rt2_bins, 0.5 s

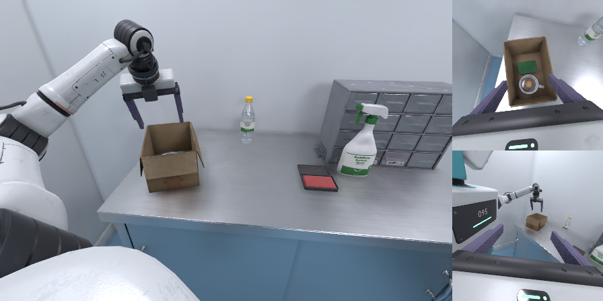R 312 -68 1228, -9 99 -14, 100 9 3, 128. L 355 680 1126, 25 36 -90, 90 -43 7, 111. Camera 126 70 1384, 54 67 -51, 78 -63 0

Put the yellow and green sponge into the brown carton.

1 128 128 128 128 128 128 0 128 128 128 128 128 128 34
